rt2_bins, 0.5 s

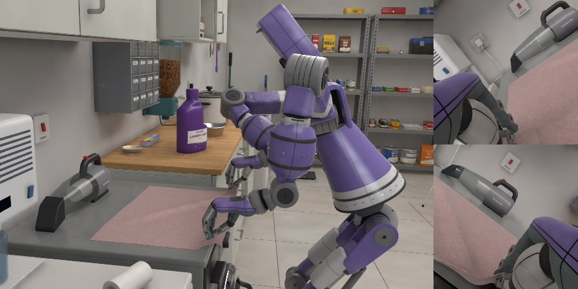R 350 62 38, 42 5 -91, 90 10 42, 0, tips 14 41 124, 21 48 125, 3 47 125, -13 47 122. L 348 484 38, 45 3 -89, -89 -6 -45, 0, tips 14 -44 122, 23 -52 126, 3 -50 125, -12 -51 122. Camera 176 1543 502, 15 -97 -21, -99 -16 2

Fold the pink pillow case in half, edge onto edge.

0 128 128 128 128 128 128 255 128 128 128 128 128 128 128 128 128 128 128 128 137 124 136 133 160 87 103 128 153 129 126 102 128 129 104 128 128 104 128
